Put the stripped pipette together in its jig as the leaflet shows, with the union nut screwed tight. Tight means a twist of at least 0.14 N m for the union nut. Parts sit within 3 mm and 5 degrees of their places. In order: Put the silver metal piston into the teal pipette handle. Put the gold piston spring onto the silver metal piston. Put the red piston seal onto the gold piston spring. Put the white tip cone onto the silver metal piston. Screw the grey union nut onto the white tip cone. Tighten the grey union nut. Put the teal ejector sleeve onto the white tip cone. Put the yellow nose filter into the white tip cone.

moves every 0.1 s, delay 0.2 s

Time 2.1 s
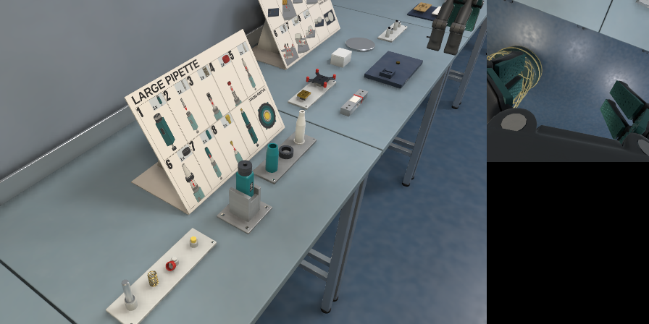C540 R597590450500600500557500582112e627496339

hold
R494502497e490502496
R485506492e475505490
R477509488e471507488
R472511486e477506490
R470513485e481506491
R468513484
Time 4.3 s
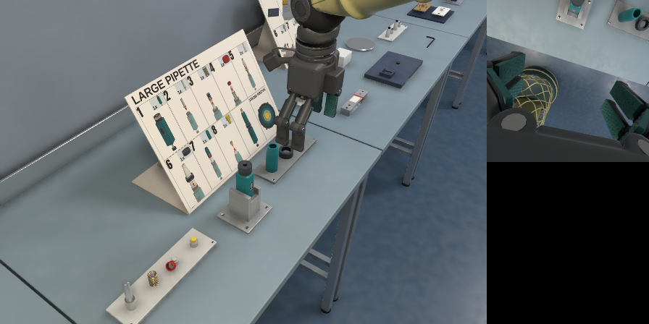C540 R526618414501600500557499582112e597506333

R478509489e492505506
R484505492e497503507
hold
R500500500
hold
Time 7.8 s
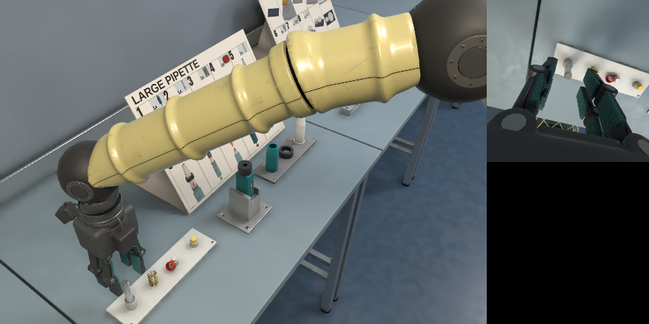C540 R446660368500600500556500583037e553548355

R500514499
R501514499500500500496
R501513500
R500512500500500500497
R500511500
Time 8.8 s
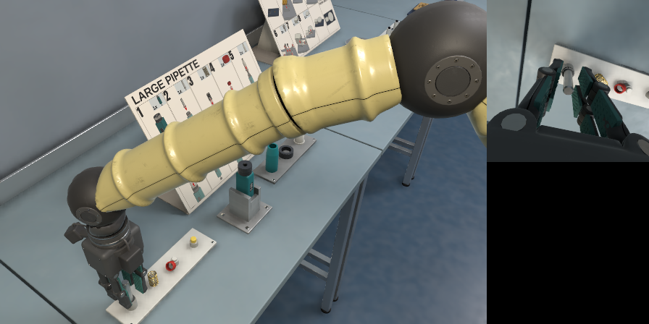C540 R446671367500600500556500583026e550553355

hold
hold
hold
R500500499500500500486
hold
R500500500
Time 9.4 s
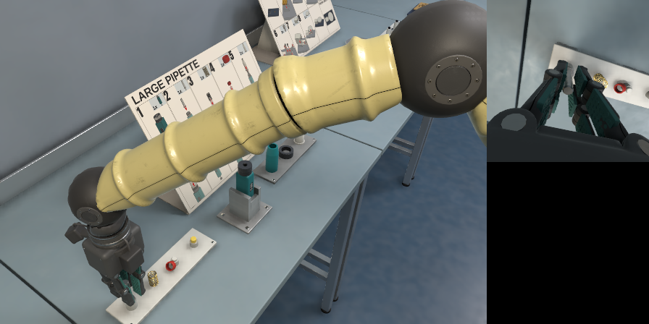C540 R446671368500600500556500583014e550552355

hold
hold
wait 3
R500495500
R500489500
R500483500
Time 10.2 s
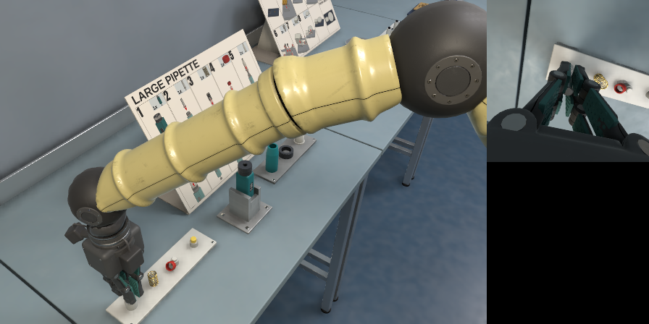C540 R446671368500600500556500583006e550552355

R500480499
R501476500
R502474502
R506473507
R511474513
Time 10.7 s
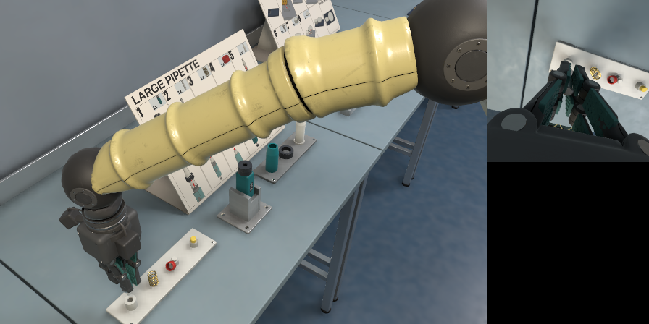C540 R447659368500600500556500583006e553547354

R516478519
R520481524
R521483526
R522484526
R524485528
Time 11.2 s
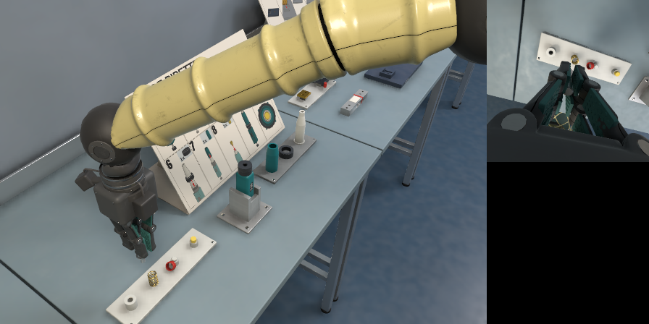C540 R455648377499600500556500583006e561539358

R526486529e523486519
R527486528
R526486528
R525486528
R524485528
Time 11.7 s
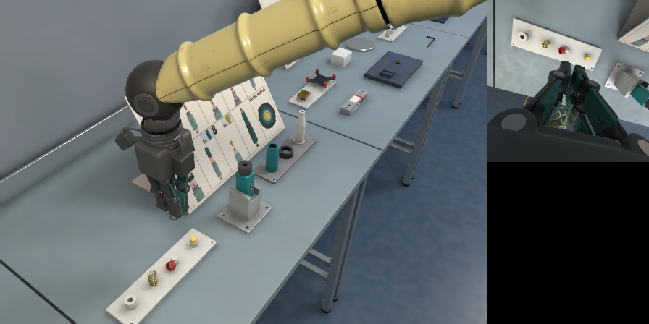C540 R470639395499600500556500583006e576529369

R525484529
R525484528
R525486527
R523490528
R522495526
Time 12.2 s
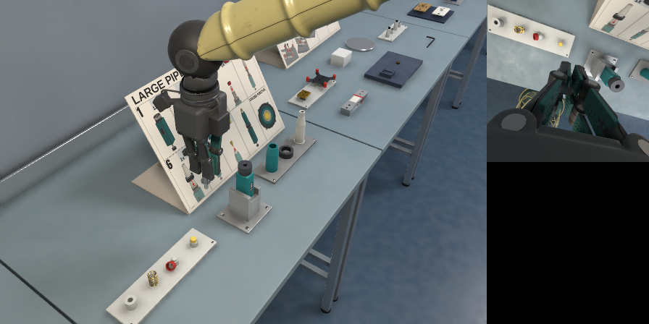C540 R482632409499600500556500583005e586524375

R521500523
R519503521
R517505520
R514506518
R512505516e508502512
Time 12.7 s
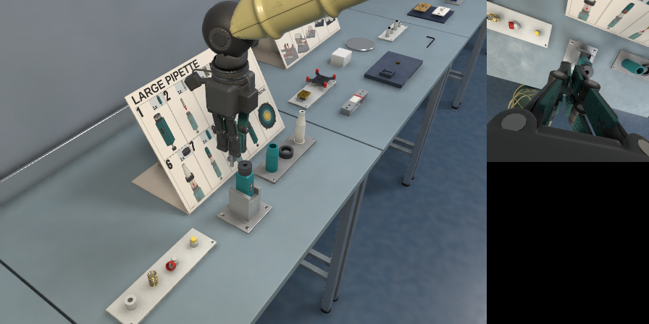C540 R495631423500600500556500583005e596522383

R510504512
R507503508
R504501504
R501500500
hold
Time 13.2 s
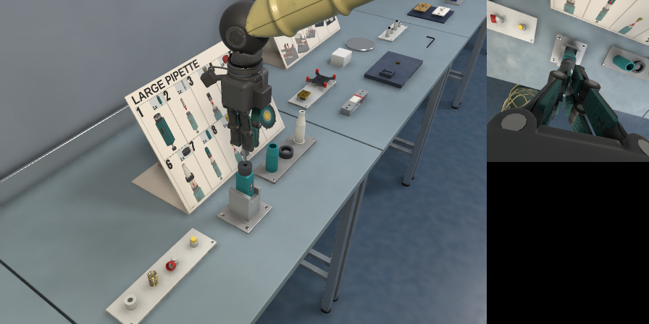C540 R500633429500600500556500583005e599522387

hold
R499502499
R499505499
R500506499
R500505499
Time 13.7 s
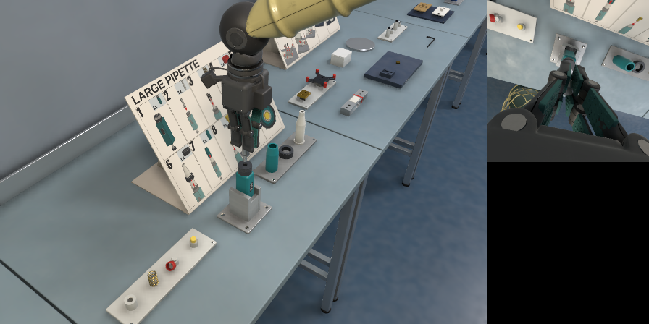C540 R499634429500600500556500583005e599522387

R500503500
R500503500
R500503500
R500503500
R500503499
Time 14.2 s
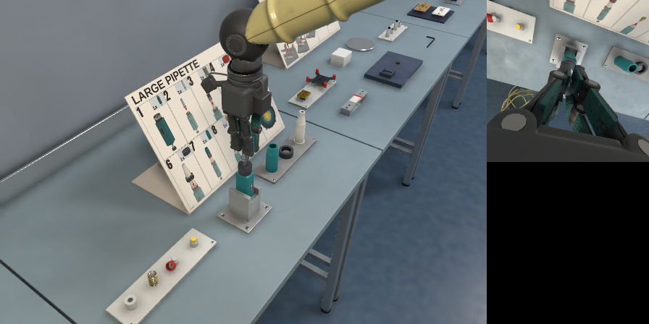C540 R499637429500600500556500583005e598523387

R500504499
R500505500
R500506500
R500505499
R500504499
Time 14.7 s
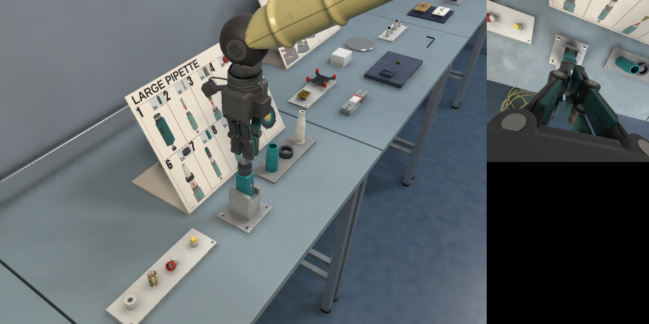C540 R499639429500600500556500583005e597524388

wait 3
R500500500
R500501500
R501502500
R501503500
R500504500
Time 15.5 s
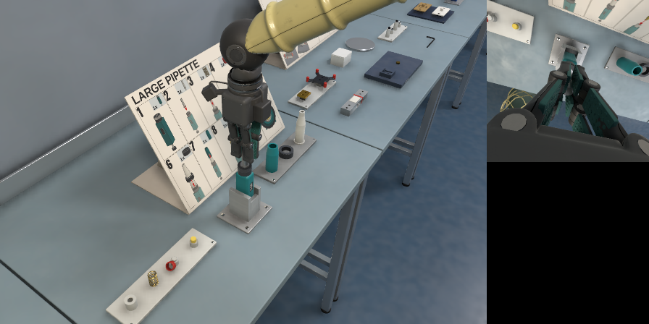C540 R500641429500600500556500583005e596524388

hold
hold
R500503500
R500501500500500500518
hold
R500500500
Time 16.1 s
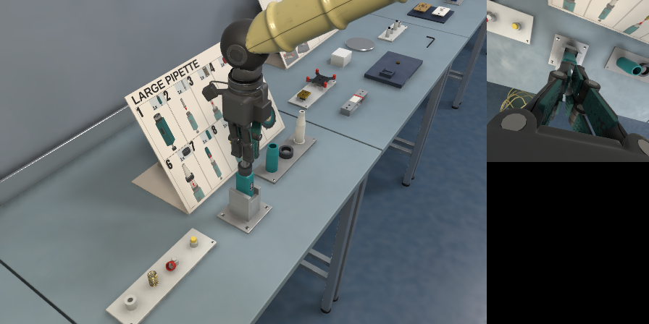C540 R500641429500600500556500583005e596524388

hold
R500498499500500500508
R500498499
R500496500
R500490500
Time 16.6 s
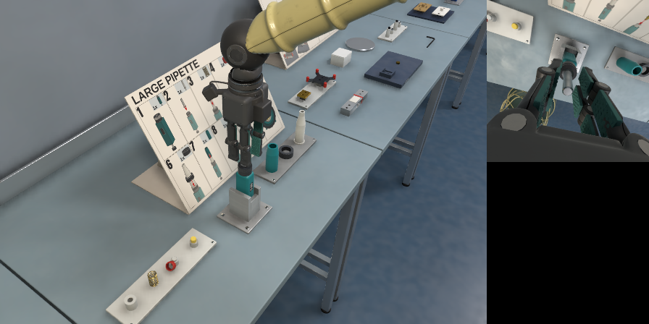C540 R500641429500600500556500583032e597524388

R500486500
R500490500
R500497500
hold
hold
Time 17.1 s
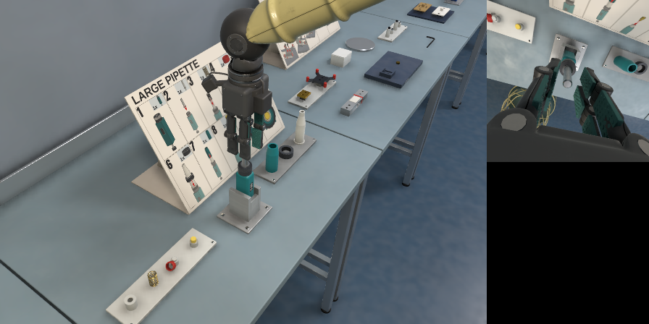C540 R500636429500600500556500583032e598523387

R500494499
R500487499
R500482499
R500479498
R494479494
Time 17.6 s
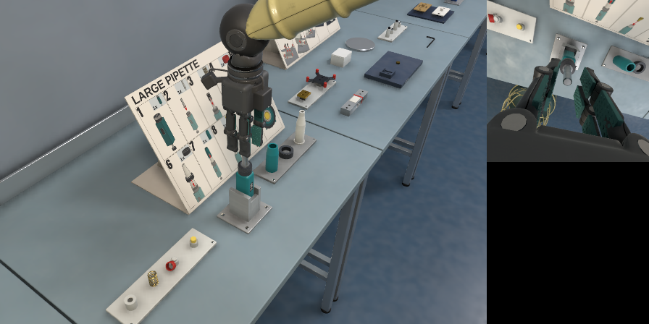C540 R500634429500600500556500583032e599522387

R487483487
R481495480
R477507475e483505492
R475514473
R475517473
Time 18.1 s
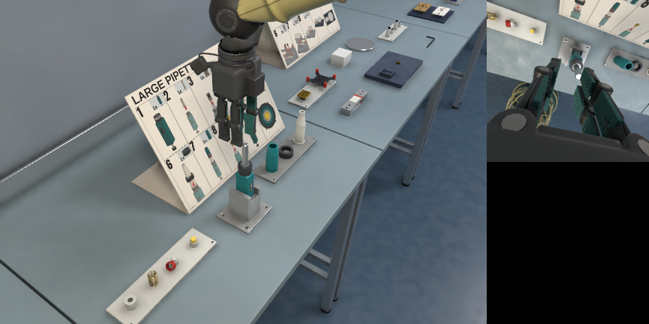C540 R495625424500600500556500583032e597520382

R475518471
R474519470
R473519470
R473519470
R474518470
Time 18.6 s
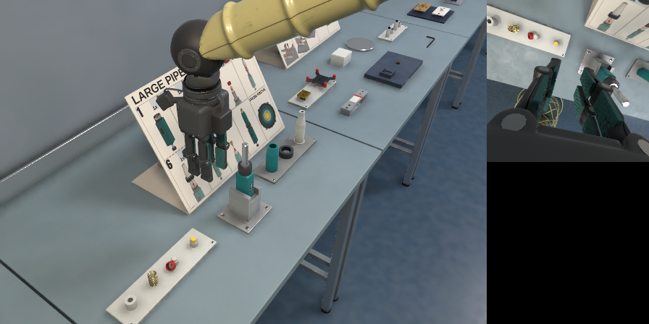C540 R480634408500600500556500583032e584525376

R475518470
R475518470
R475519472
R475521474
R478525477
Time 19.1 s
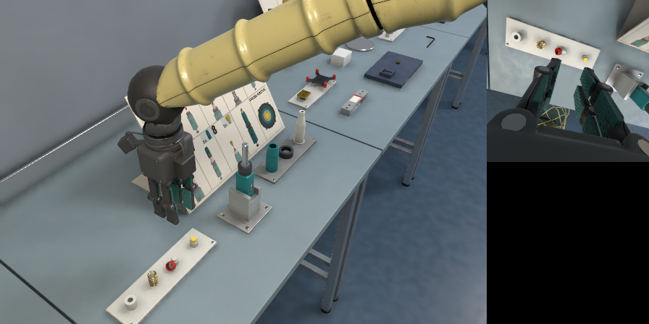C540 R466645392500600500557500582032e570533367

R484529482
R490532489
R496532494e489515504
R499530497
R499526499
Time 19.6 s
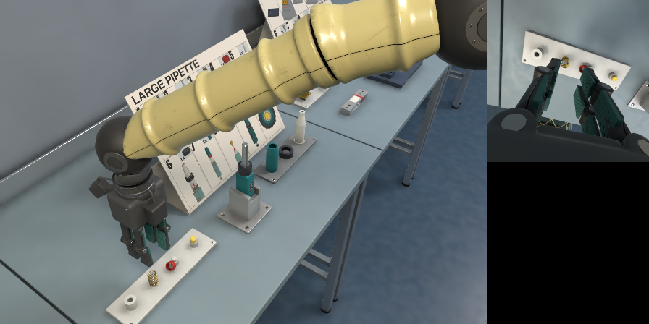C540 R455660381500600500556500583032e558543362

R499522499
R499518499
R500515500
R500510500
R500507499
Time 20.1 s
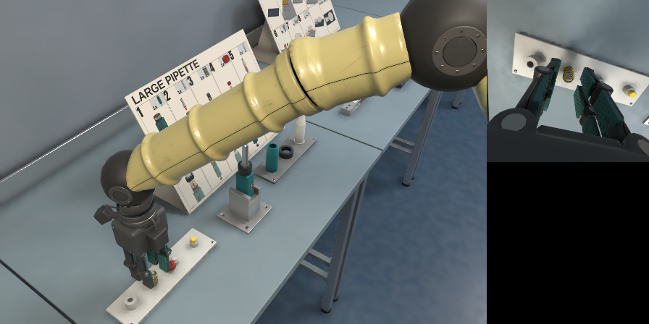C540 R455674380500600500556500583032e554550364

R500504500
R500503500
hold
R501500500
hold
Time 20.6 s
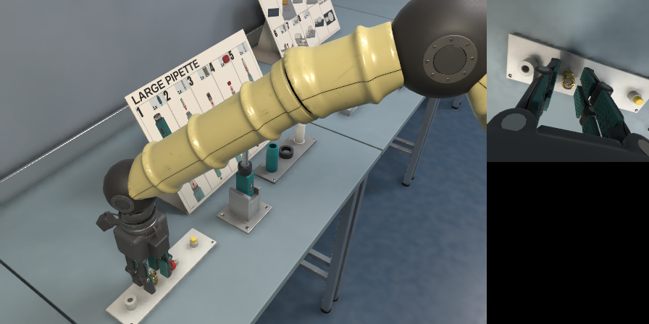C540 R454678380500600500556500583032e553552364

hold
R500500500500500500488
hold
hold
hold
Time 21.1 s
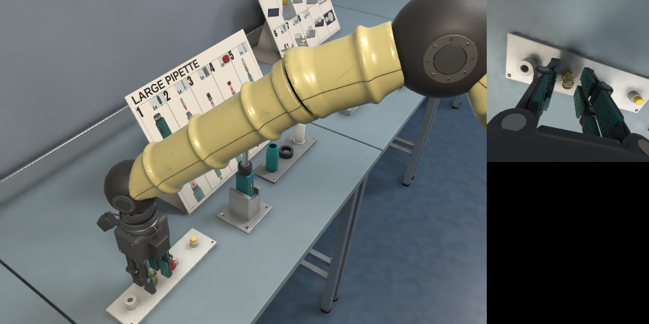C540 R455678380500600500556500583030e553552364

R500499500500500500490
hold
hold
hold
R500500500500500500496
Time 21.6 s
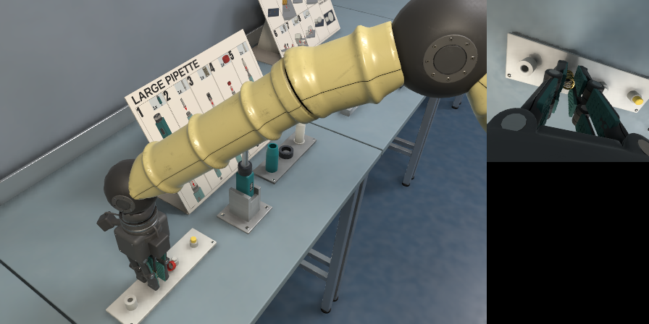C540 R455678380500600500556500583013e553552364

R500500500500500500504
hold
hold
R500495499
R500489499
R501483499
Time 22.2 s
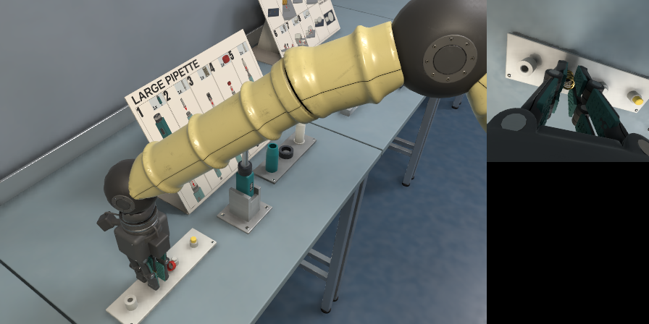C540 R455677380500600500556500583013e553552364

R501480500
R500477500
R500474500
R502472502
R505471505
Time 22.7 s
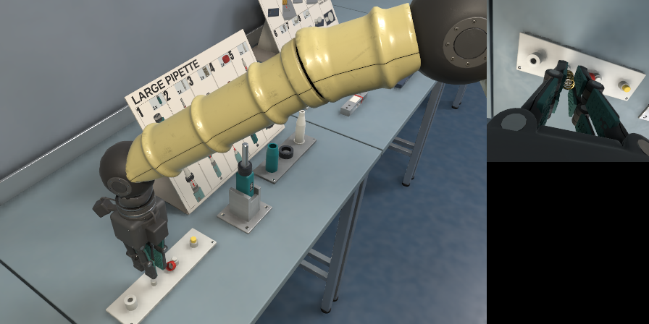C540 R455667380500600500556500583013e556547363

R510472509
R514472513
R518474518
R521476522
R523478524
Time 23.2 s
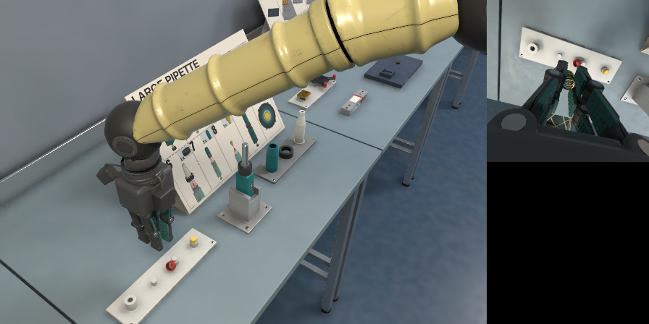C540 R460651385500600500556500583013e563538364

R524478525
R524477525e525485515
R525477525
R525478525
R524478525
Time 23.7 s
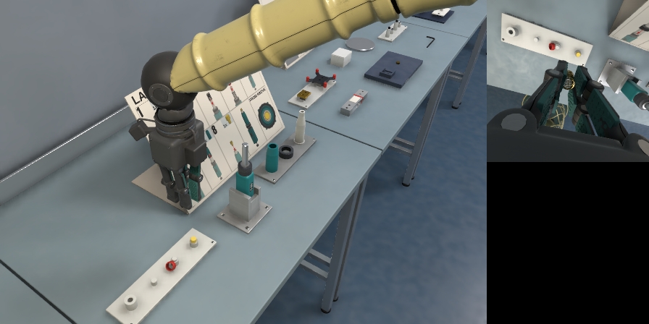C540 R473639398499600500556500583013e576529370

R523477525
R522478524
R521479523
R521481522
R520483521
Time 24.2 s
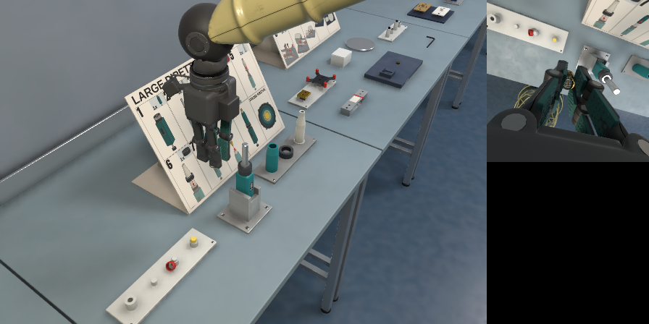C540 R487625414500600500556500583013e592521377

R520487522
R518493522
R515500521
R511507517
R507511512
